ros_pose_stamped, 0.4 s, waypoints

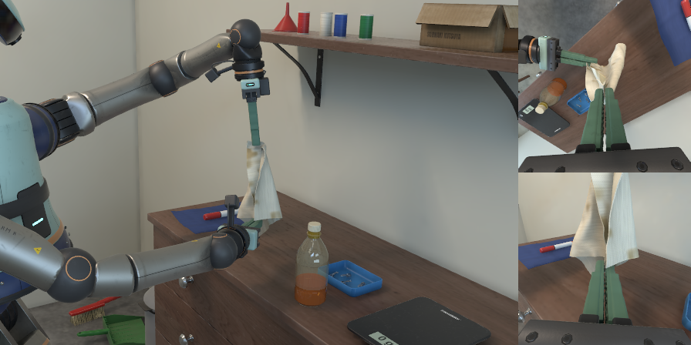R 497 299 102, 11 99 -11, 99 -11 0, 2. L 484 333 288, 13 1 -99, -21 98 -2, 2. Camera 727 -935 581, -17 95 -28, 98 19 3
right_pose: {position: {x: 0.4966, y: 0.2993, z: 0.1017}, orientation: {x: -0.554, y: -0.496, z: -0.500, w: 0.443}}
right_gripper: {position: 0.0016}
left_pose: {position: {x: 0.4837, y: 0.3332, z: 0.2880}, orientation: {x: -0.108, y: 0.992, z: -0.002, w: 0.065}}
left_gripper: {position: 0.0025}

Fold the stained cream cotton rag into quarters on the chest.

right_pose: {position: {x: 0.4969, y: 0.2989, z: 0.1032}, orientation: {x: -0.557, y: -0.496, z: -0.499, w: 0.440}}
right_gripper: {position: 0.0000}
left_pose: {position: {x: 0.4848, y: 0.3341, z: 0.2880}, orientation: {x: -0.121, y: 0.990, z: -0.001, w: 0.068}}
left_gripper: {position: 0.0052}
